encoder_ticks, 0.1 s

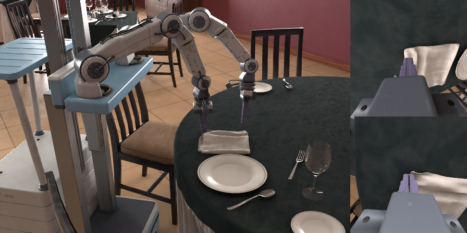R joints -41 65 93 2 18 -64, 631 125 14, 4 5 -100, 97 24 5, 2. L joints 6 69 72 23 46 -10, 800 174 57, -4 -29 -96, 24 -93 27, 0. Torso joints 766. Camera 914 -1396 839, -24 87 -44, 97 25 -4
1579,2784,3112,2065,2255,1318,2,2122,2832,2862,2314,2572,1935,0,766

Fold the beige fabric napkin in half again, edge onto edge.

1583,2797,3094,2068,2262,1312,5,2122,2833,2860,2313,2574,1936,0,765
